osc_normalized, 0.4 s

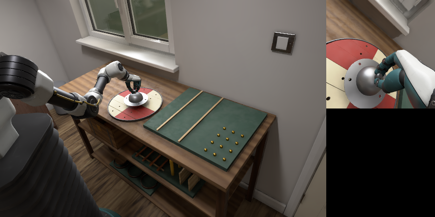R 598 -371 107, -1 0 -100, 78 -63 -1, 9, tips 14 33 124, 24 55 125, 6 58 125, -10 43 56, -22 42 51. Base. Camera -532 -626 814, 79 7 -60, 0 -99 -11

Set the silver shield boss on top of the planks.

[0.029, 0.058, -0.045, 0.000, 0.000, 0.000, 1.00, 0.000, 0.000, 0.000, 0.000, 0.000, 0.000, 0.000, 0.000, 0.000, 0.000, 0.000, 0.000, 0.000, 0.000, 0.000, 0.000, 0.000, 0.000]
